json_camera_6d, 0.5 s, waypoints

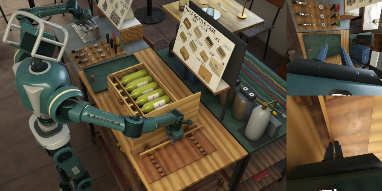R 164 246 1726, -1 67 74, 48 65 -59, 7. L -330 -443 1958, 36 30 88, 89 -41 -22, 40. Base. Camera 1483, 0 -70 -72
{"right": {"position": [0.164, 0.246, 1.726], "rotation": [0.877, -0.349, 0.330, 0.480, 0.653, -0.586], "gripper": 0.007}, "left": {"position": [-0.330, -0.443, 1.958], "rotation": [-0.295, -0.862, 0.412, 0.886, -0.409, -0.220], "gripper": 0.040}, "base": [0.000, 0.000, 0.000]}

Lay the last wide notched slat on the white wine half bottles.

{"right": {"position": [0.166, 0.133, 1.578], "rotation": [0.881, -0.350, 0.317, 0.472, 0.647, -0.598], "gripper": 0.000}, "left": {"position": [-0.331, -0.443, 1.957], "rotation": [-0.295, -0.862, 0.412, 0.886, -0.409, -0.220], "gripper": 0.040}, "base": [0.000, 0.000, 0.000]}
